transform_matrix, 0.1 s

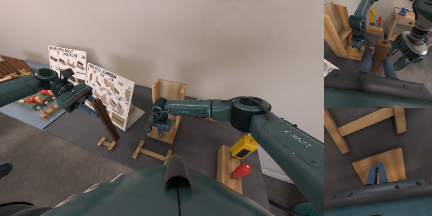R 452 48 40, 0 0 -100, 34 94 0, 6. L 382 276 271, -22 -85 -47, -97 26 -1, 31. Base. Head 6 46. Camera 109 8 593, 70 7 -72, 10 -100 0
right matrix: -0.939 0.343 -0.002 0.452 0.343 0.939 -0.002 0.048 0.002 -0.003 -1.000 0.040; gripper: 0.006
left matrix: -0.131 -0.966 -0.224 0.382 -0.451 0.260 -0.854 0.276 0.883 -0.011 -0.470 0.271; gripper: 0.031
base: 0.000 0.000 0.000
head: 0.099 0.798

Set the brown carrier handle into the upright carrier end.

right matrix: -0.939 0.343 -0.003 0.453 0.343 0.939 -0.002 0.048 0.002 -0.003 -1.000 0.034; gripper: 0.000
left matrix: -0.130 -0.966 -0.225 0.383 -0.450 0.260 -0.854 0.276 0.883 -0.010 -0.469 0.271; gripper: 0.000
head: 0.098 0.798
